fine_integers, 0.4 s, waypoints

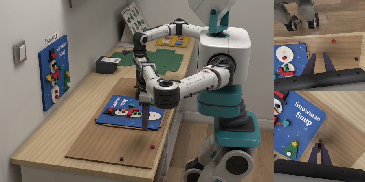R 450 -229 875, 0 -1 -100, 38 -93 1, 13. L 351 205 875, 1 -1 -100, -4 100 -1, 31. Base. Camera 132 1714 1701, 15 -90 -40, -98 -17 1
45049,-22878,87500,30772,6043,2,1261,35075,20496,87543,-691,31270,-86,3090,0,0,0

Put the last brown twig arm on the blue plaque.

45335,-8277,87530,29848,9748,-13,1084,30529,28449,85609,-1327,31356,48,3090,3,-2,0
